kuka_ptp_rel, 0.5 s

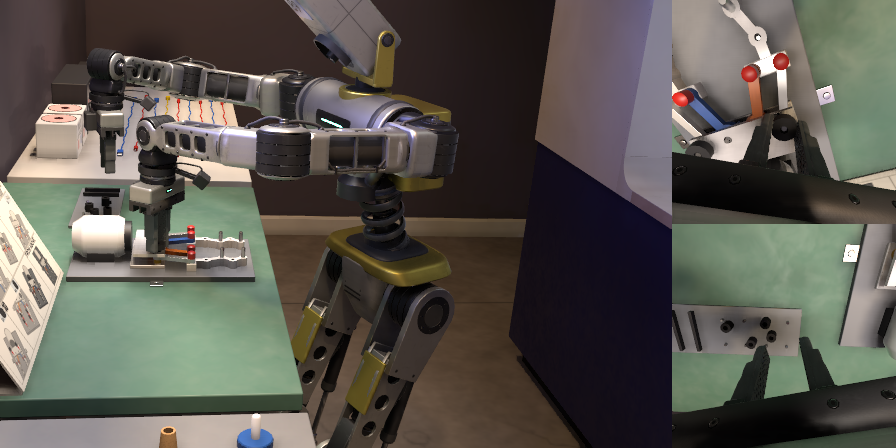R joints 85 64 -72 99 -90 104 43, 440 -340 1032, 0 0 -100, 15 99 0, 35. L joints 94 2 -97 77 -85 84 -163, 447 -55 959, 0 0 -100, 83 55 0, 25. Torso joints 424. Base. Camera 1033 1367 1547, -54 -78 -33, -83 55 7

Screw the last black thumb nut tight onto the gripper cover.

R: PTP_REL {A1 -0.07, A2 0.02, A3 -0.02, A4 0.03, A5 -0.03, A6 -0.08, A7 0.00}
L: PTP_REL {A1 1.70, A2 -0.32, A3 -2.38, A4 0.02, A5 2.01, A6 -1.92, A7 62.95}
L: GRIP(36.1)
